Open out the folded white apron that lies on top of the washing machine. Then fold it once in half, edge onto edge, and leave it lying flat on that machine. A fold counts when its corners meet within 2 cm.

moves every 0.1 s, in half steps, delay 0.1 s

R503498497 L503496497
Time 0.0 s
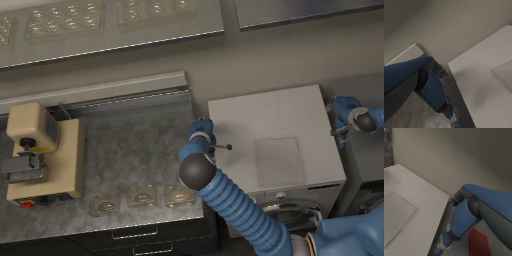C560 R601901468500600500492500600154t526483696i537667699m507668700r478668694e678758399 L459921467500600500508500400154t526517696i537333698m507332700r478331694e465769366

R503498497 Li499500500m500503500
Li496500500m500531498r500517502
Li493500499m501569477r500566490
Li492500499m503584440r502593454
Li494500499m503560434r504577417
L502496499i497500500m503524454r504534428
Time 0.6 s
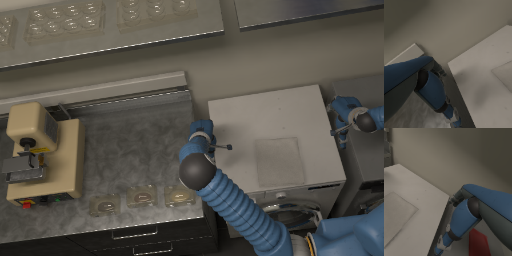C560 R601901468500600500492500600154t526483696i537667699m507668700r478668694e678758399 L459921467500600500508500400116t526517696i529333698m509418656r479419663e465769366

hold
Lm500502490r500499490
Lm500501493
Ri499500500m500497500 Lm500500495r500500499
Ri496500500m500469498r500484502
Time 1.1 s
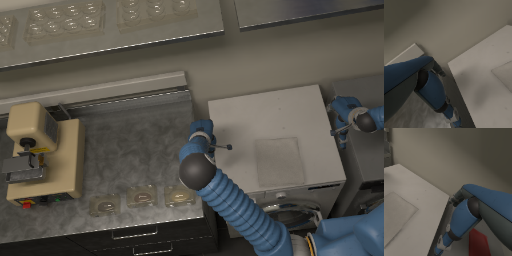C560 R601901468500600500492500600154t526483696i537667699m507668700r478668694e678758399 L459921467500600500508500400110t526518696i527333698m511430621r482435607e465769366

Ri493500499m501431477r500434490
Ri492500499m503415440r502407454
Ri494501499m503440434r504423417
Rm502476454r504466428
Ri499500500m501494482
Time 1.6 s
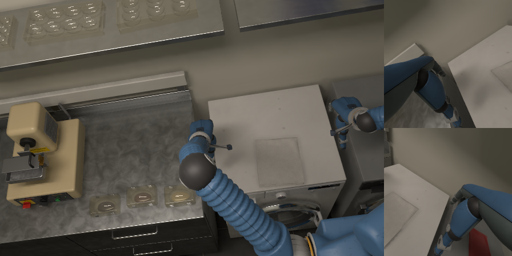C560 R601901467500600500492500600113t526483696i528667697m509575643r480570645e678758399 L459921467500600500508500400110t527518696i527333698m511430620r482435607e465769366

Rm501498490r500500490
Rm501500493
Rr500500499
hold
hold
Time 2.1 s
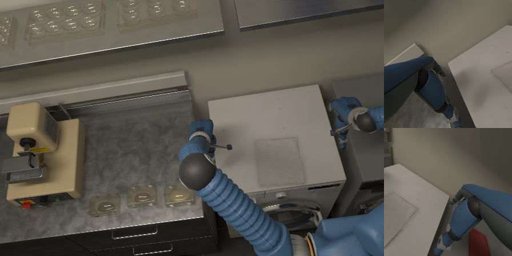C560 R601901468500600500492500600111t526482696i527667697m511570620r482564607e678758399 L459921467500600500508500400110t527518696i527333698m511430620r482435607e465769366

Le502508515
hold
hold
Le504508516
hold
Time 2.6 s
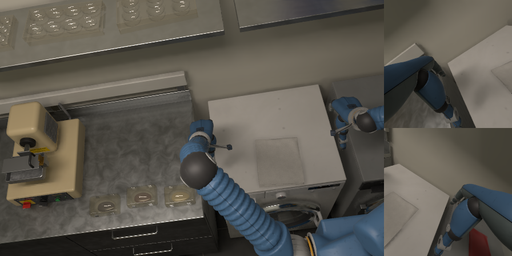C560 R601901468500600500492500600111t526482696i527667697m511570620r482564607e678758399 L459921467500600500508500400110t527518696i527333698m511430620r482435607e466768367

hold
Le504508516
hold
hold
Le506506516
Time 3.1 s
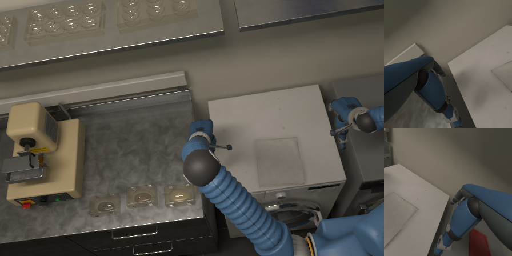C560 R601901468500600500492500600111t526482696i527667697m511570620r482564607e678758399 L459921467500600500508500400110t526518696i527333698m511430620r482435607e468768368

hold
Le512504522
hold
Le518504526
Le521504527
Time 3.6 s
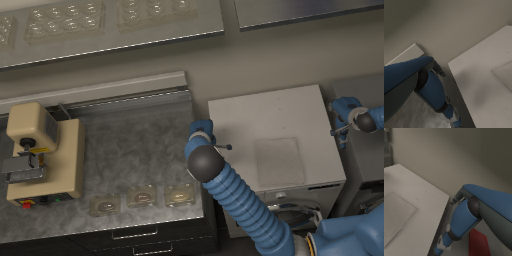C560 R601901468500600500492500600111t526482696i527667697m511570620r482564607e678758399 L459921467500600500508500400110t526518696i527333698m511430620r482435607e472766371

Le530502534
Le534504535
Le540504541
Le551504546
Le558506552
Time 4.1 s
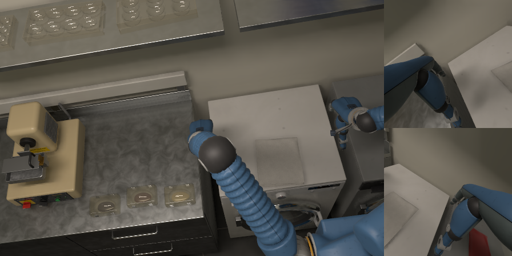C560 R601901468500600500492500600111t526482696i527667697m511570620r482564607e678758399 L459921467501600500508500400110t526518696i527333698m511430620r482435607e482764378

Le566510559
Le572514560
Le577518564
L503498497e579522564
Rt500502501i500498501 Lt500498500i500501500e579528564
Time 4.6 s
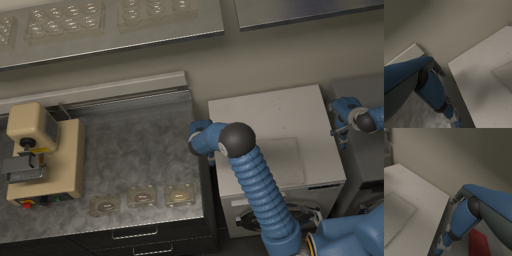C560 R601901468500600500492500600111t526482696i527667697m511570620r482564607e678758399 L459921467501600500508500400110t526518696i527333698m511430620r482435607e498765389

R495500495500494500500t500510502i499490503 L504498493499502502500t500490502i499509502e561526549
R486504490500486500500t500511501i499489502 L506498487499504502500t500485502i499510502e533518530
R473510484502476501500t500511501i500488501 L506496479499506502500i500516501e507508510
R464514481502468501500t500511500i500493499 L508496471500508500500t500493500i500513500e495502503
R457518477501462502500t499512500i500496498 L509496467500510500500i500511500
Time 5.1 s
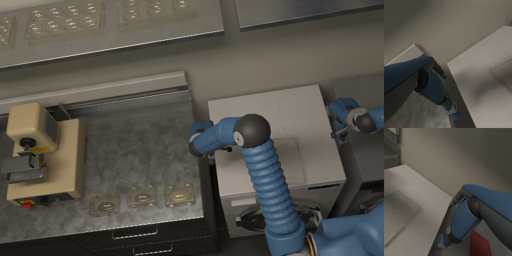C560 R597903466500600500480500598087t527498698i527650701m511570620r482564607e678759401 L459921464500600500505500400085t526502700i527352700m511430620r482435607e506766393

R452520478501458502500t500511500i500493499 L512496466500510500500i500512500
R451520475501456502500t500511500i500489500 L512496466500512500500t500496498i500512500
R451520475501456502500t500511500i500488500 L512496466500512500500t500490500i500511500
R451518475501456502500t500510500i500488500 L512496464501512498500t500488500i500512500
R451520475501456502500t500509500i500488500 L512496464501512498500t500488500i500512500
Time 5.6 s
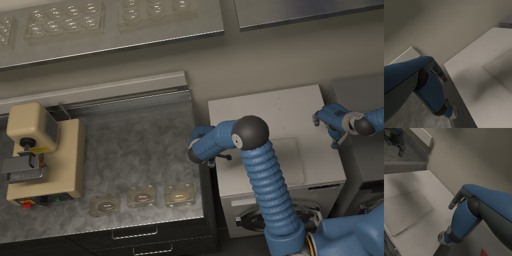C560 R588908462500600501453500588064t526514698i526637700m511570620r482564607e678763405 L461921458500600501497501400070t527494698i527368700m511430620r482435607e505765391

R450520477501456502500t500509500i500488500e496536534 L510496463501512498500t500489500i500512500
R450520477501456504500t500509500i500488500 L510496463500512500500t500489500i501512500
R450520477501456504500t500509500i500495500 L510496463500512500500t500489500i501512500
R451518475501456504500t500508500i500495500 L512496464500512500500t500489500i500505500
R451518475501456504500t500501500i500495500m500500499r500500499 L512496464501512498500t500489500i500504500
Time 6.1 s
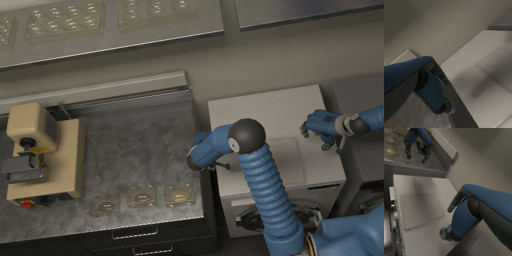C560 R575913456500600501424499565041t526529698i527621700m511570620r482564607e675769411 L463921450500600503487503401040t527475698i528388700m511430620r482435607e502763387

R450518477501456504500t500499500i500499500m499500500r500500499 L512496464501512498500t500489500
R450520477501456502500t500504499i500497499 L510496465498512499500t500499500i500502500
R450520477501456502500t500503500i499500500r500500501 L512498464498512499500t500493499i500508499m500500498r500500498
R450520477501456502500 L512496466500512500500t500494500i500501500m500500501r499500500
R450520477501458504500 L512496464501512498500t500492499i500505499m500500499r500500499
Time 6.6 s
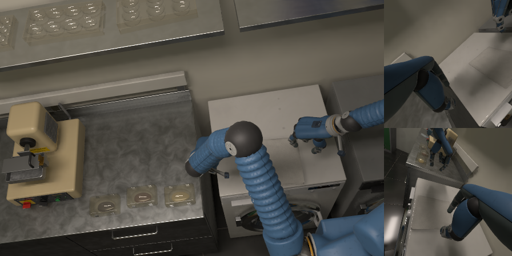C560 R565918452499600501408498539036t527532698i527618700m510570620r482564606e666771412 L465921444500600503479503402028t527465698i528393700m511430618r482435606e500761385

R450520477501458504500i500499500 L510496463501512498500t500498500i500497500m500500501r500500501
R450518477501458504500i500499500e430532511 L510496463499510498500
R452520478501456502500e424532510 L510496463500512500500
R450520477501458502500e424536510 L512496466500512500500
R450520477501458502500e430544513 L512496464500512500500
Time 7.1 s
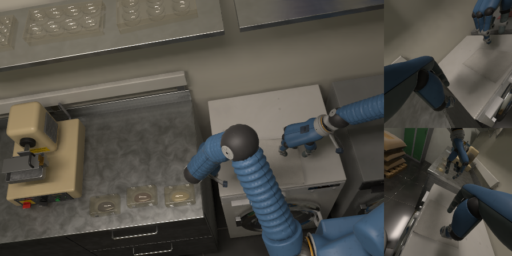C560 R554923448497600500400497507037t526531698i527618700m510570620r482564607e653775413 L467920436501600504471504405025t527461698i528390700m511430619r482435606e497760382

R450520477499458502500e432548514 L512496466499512498500
R450522477499458502500e434554514 L510496465499512498500
R449522475499456502500e434558514 L512496466501512498500
R445534474501456502500e438574522 L512498466500512500500
R441544475501458502500e445592532 L514500466500512500500
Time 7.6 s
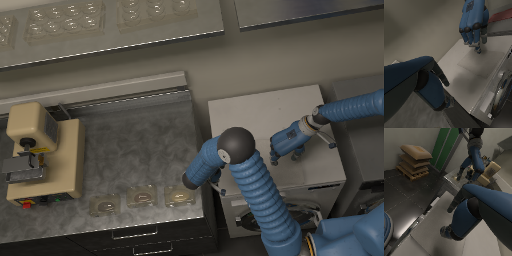C560 R542928443497600498404496474037t526531698i527618700m510570619r482564607e639784415 L469920429501600505462505408025t527461698i528390700m511430619r482435606e495759379

R436556475501458502500e451610540 L515500471498512499500
R432562474499460502500e453622541 L516502473498512499500
R440560479501464502500e457620535 L515502477498510499500
R450550479501472502500e465606527 L512502481498510499500
R468532487501484502500e479576517 L510500486
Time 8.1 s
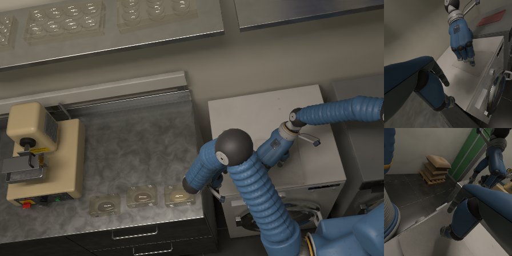C560 R528941438497600497417496445037t526531698i527618700m510570619r482564607e628804422 L472921424502600504454505411025t527461698i528390700m511430619r482435606e493759378

R486512492501494502500e491544510
L505496495
hold
hold
hold
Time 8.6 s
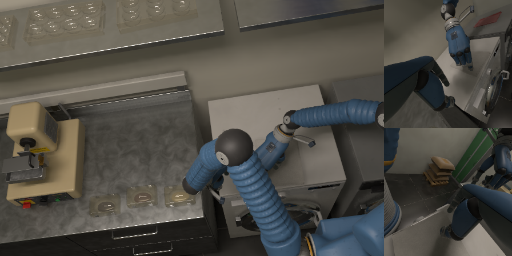C560 R525944437497600497420496441037t526531698i527618700m510570619r482564607e626812423 L473921423502600504452504412025t527461698i528390700m511430619r482435606e493759378

hold
L503496497
R503494497 L505494495
hold
hold
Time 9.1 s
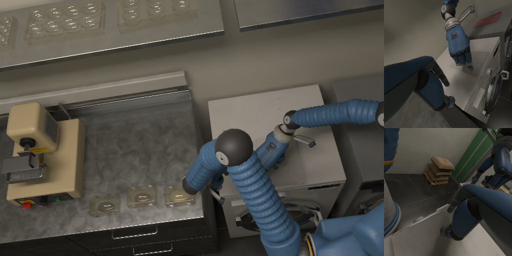C560 R525944437497600497420496441037t526531698i527618700m510570619r482564607e626812424 L473921422502600504452504412025t527461698i528390700m511430619r482435606e493759378

R503496497
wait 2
R503506497
R503518497e499534510
R503532497e503552518
R501538496e508560521
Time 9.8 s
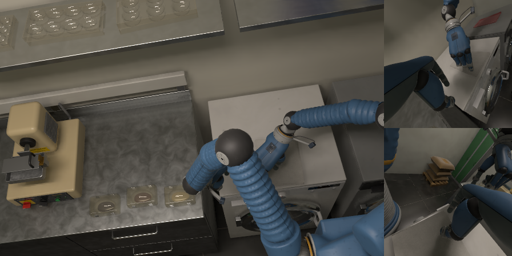C560 R525945436497600497420496441037t526531698i527618700m510570619r482564607e626813424 L473921422502600504452504412025t527461698i528390700m511430619r482435606e494759378

R502536499e505558518
R501530496e504550514
R503520497
R503512497
R502506499
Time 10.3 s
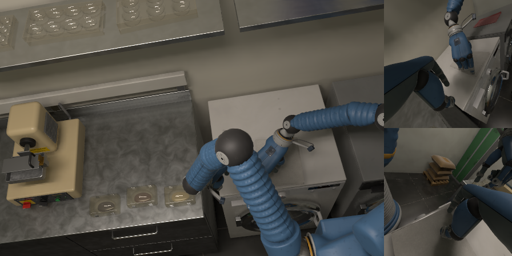C560 R525953436497600497420496441037t526531698i527618700m510570619r482564607e629822428 L473921422502600504452504412025t527461698i528390700m511430619r482435606e493759378

hold
R502498499
hold
hold
R503502497
R503506497
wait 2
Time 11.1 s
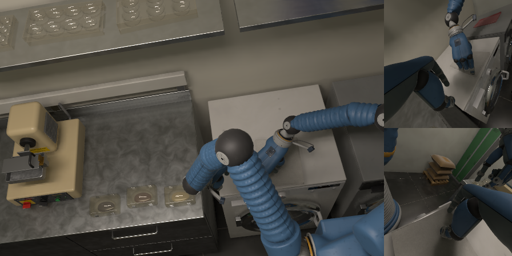C560 R525954436497600498419496441037t527532698i527618700m510570620r482564607e628822428 L473921422502600504452504412025t527461698i528390700m511430619r482435606e493759378

Rt499506500i500495500
Rt500507500
Ri501494500
Rt500506500i500494500
R501504496t500506500i500494500
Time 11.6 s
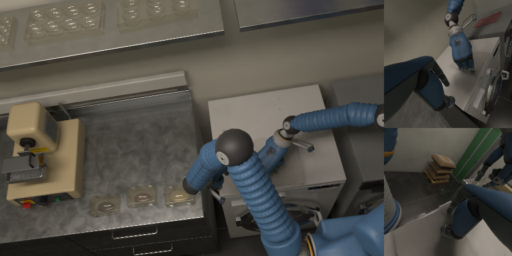C560 R525954436498600498419497441029t526537698i527614700m510570619r482564607e628822427 L473921422502600504452504412025t527461698i528390700m511430619r482435606e493759378

Ri500494500
Rt500505500i500493500
Rt500505500i500493500
Rt500505500i501493500
Rt500506500i501493500
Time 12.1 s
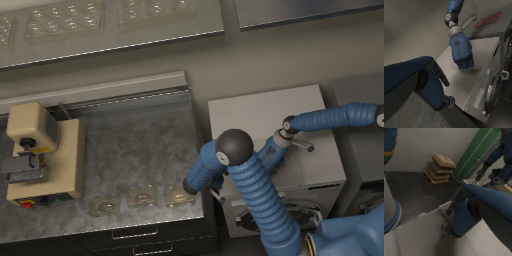C560 R525954437497600498419497441018t526543698i528604701m510570619r482564607e628822427 L473921422502600504452504412025t527461698i528390700m511430619r482435606e493759378

Rt500506500i501493500
Rt501506500i501493500
Rt501506499i501492499
Rt500506499i500493499
Rt500506500i500493500
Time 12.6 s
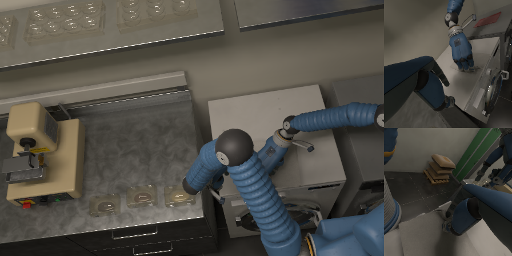C560 R525954436497600498419496441007t526550698i530594700m510570620r482564607e628822427 L473921422502600504452504412025t527461698i528390700m511430619r482435606e493759378

hold
Rt500505500i501494500
Rt500506499i501492499
Rt500506500
Rt500506500i501493499
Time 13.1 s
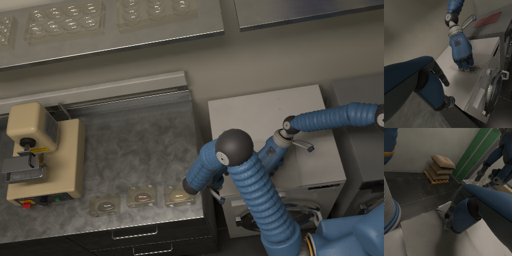C560 R525954436497600497419496441000t526557698i530585701m510570620r482564607e628823428 L473921422502600504452504412025t527461698i528390700m511430619r482435606e493759378

Rt500506500
Rt500505498i501494498m501500499r500500499
Rt500509497i501491497m501500496r500500496
Rt501511497i502489497m500499495r500500495
Rm500499495r500500495
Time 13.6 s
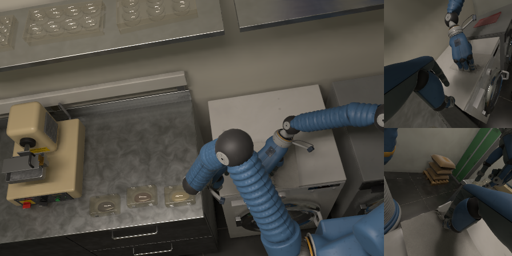C560 R525954436497600497419496441000t527557699i531582700m511570617r482565604e628823428 L473921422502600504452504412025t527461698i528390700m511430619r482435606e493759378

Rm500500495r500500495 L502496499
Rm500500495r500500495
Rm500500495r500501495
Rm500500495r500501496
R505498497m500500495r500501496
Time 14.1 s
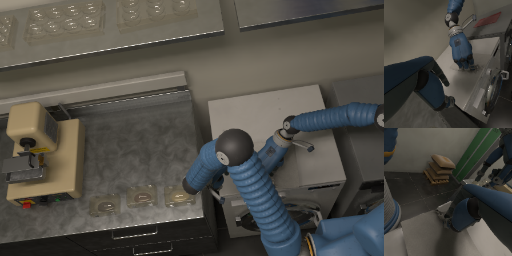C560 R525954436497600497419496441000t527558699i531584701m511570609r482565596e628823428 L473921422502600504452504412025t527461698i528390700m511430619r482435606e493759378

R507492498m500500495r500501496
R508482500m500501496r500501497
R508472502r500502498
R509462505m500502498r499502498
R509460505
